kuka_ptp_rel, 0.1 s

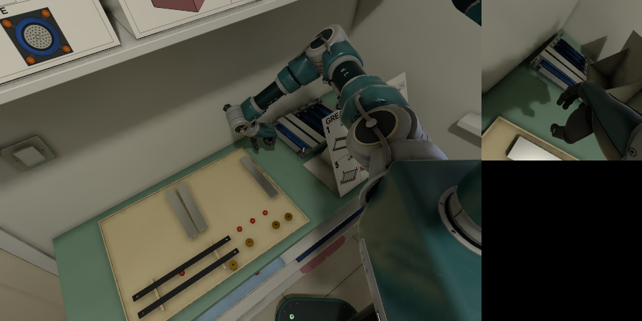R joints 49 88 -89 93 -112 84 -23, 254 -580 930, 0 -1 -100, -81 -59 1, 38, tips 15 21 124, 24 74 125, 6 73 125, -10 40 66, -21 39 59. Torso joints 849. Base. Camera 259 112 1649, 8 -65 -76, -100 -4 -7

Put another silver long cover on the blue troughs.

PTP_REL {A1 0.54, A2 -2.12, A3 0.72, A4 -0.01, A5 -0.05, A6 1.95, A7 1.49}
GRIP(39.3)
SET_thumb({thumb_x 0.0, thumb_y -0.1, thumb_z -0.9})
